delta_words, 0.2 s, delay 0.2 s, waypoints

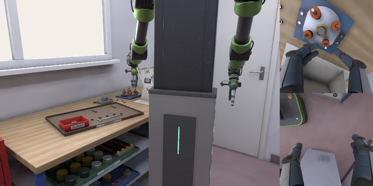R 628 392 1397, 0 100 0, 35 0 94, 126, tips 0 -75 146, 12 74 147, -12 74 147. L -42 336 1734, 0 100 1, 24 -1 97, 40, tips 0 29 145, 12 -28 146, -12 -28 147. Base. Camera 436, 0 23 97, 100 1 0

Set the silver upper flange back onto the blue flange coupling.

R right 0 tipaway 0 L up 14 near 1 cw 1 close 1t500499500i500500500m500500500 B500500500
